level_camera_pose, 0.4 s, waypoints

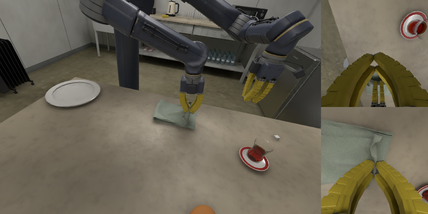R 169 406 508, 12 99 -8, 96 -13 -23, 1. L 370 294 460, 0 100 0, -23 0 -97, 0. Camera 453, 6 62 79, 100 -9 0
R542601377512599492596487477001 L592573365500600500477500403000

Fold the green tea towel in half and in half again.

hold
